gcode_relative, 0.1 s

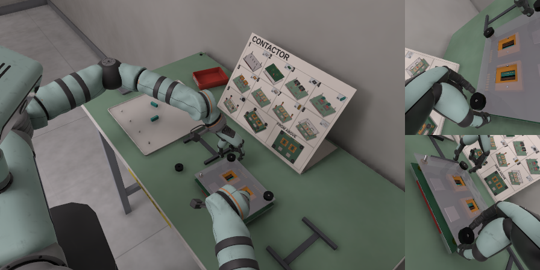R 512 -156 917, -1 1 -100, 90 44 0, 19, tips 12 17 104, 12 62 105, 6 36 62. L 615 21 917, 0 0 -100, -71 70 0, 27, tips 13 -12 105, 12 -66 106, 6 -36 62. Base. Camera 211 -488 1647, 36 61 -70, 86 -51 0

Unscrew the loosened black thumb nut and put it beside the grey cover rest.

T1 G91 G1 X0.0 Y0.0 Z0.0 A-0.1 B-0.2 C-4.8 S19.0
T2 G91 G1 X0.0 Y0.0 Z0.0 A0.0 B0.0 C0.0 S27.6
